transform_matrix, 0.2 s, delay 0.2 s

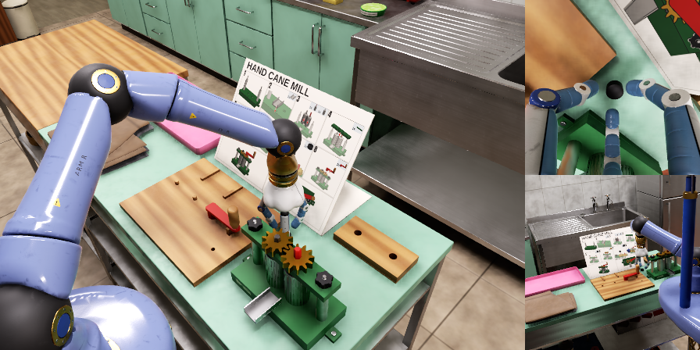R 559 56 17, 0 0 -100, 31 -95 0, 38, tips 0 -27 147, 23 13 147, -24 13 147. Base. Camera 116 -414 720, 49 59 -64, 74 -67 -5
matrix: 0.950 0.312 0.002 0.559 0.312 -0.950 0.000 0.056 0.002 0.000 -1.000 0.017; gripper: 0.038; thumb: 0.000 -0.027 0.147; index: 0.023 0.013 0.147; middle: -0.024 0.013 0.147
base: 0.000 0.000 0.000

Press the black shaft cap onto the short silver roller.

matrix: 0.742 0.671 0.002 0.559 0.671 -0.742 0.001 0.054 0.002 0.000 -1.000 0.019; gripper: 0.036; thumb: 0.000 -0.026 0.147; index: 0.023 0.012 0.147; middle: -0.023 0.013 0.147
